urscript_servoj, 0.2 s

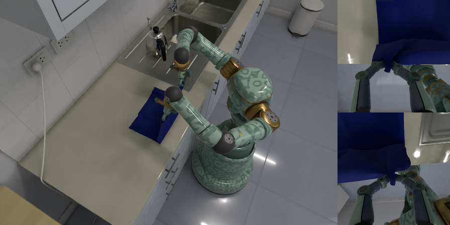R joints 131 48 -88 110 -54 103 26, 335 -129 1025, -7 8 -99, -73 -68 0, 0, tips 0 -7 93, 0 2 92. L joints 118 20 -80 79 -78 99 -75, 462 16 1020, 13 -14 -98, -73 -68 0, 0, tips 0 -3 94, 0 -13 94. Torso joints 245. Camera 602 538 1869, -15 -53 -84, -96 28 0
servoj([2.2913, 0.8374, -1.5411, 1.9268, -0.9491, 1.7985, 0.4465]) # right
rq_move(255) # right
set_thumb([0.000, -0.007, 0.093]) # right
set_index([0.000, 0.002, 0.092]) # right
servoj([2.0629, 0.3536, -1.3892, 1.3761, -1.3581, 1.7290, -1.3103]) # left
rq_move(255) # left
set_thumb([0.000, -0.003, 0.094]) # left
set_index([0.000, -0.013, 0.094]) # left
set_torso([0.245])

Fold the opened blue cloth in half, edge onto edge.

servoj([2.3081, 0.8038, -1.5197, 2.0181, -0.8999, 1.7465, 0.5669]) # right
set_thumb([0.000, 0.021, 0.068]) # right
set_index([0.000, -0.030, 0.053]) # right
servoj([2.0569, 0.4695, -1.3722, 1.5536, -1.3284, 1.7439, -1.2437]) # left
set_thumb([0.000, -0.030, 0.062]) # left
set_index([0.000, 0.026, 0.053]) # left
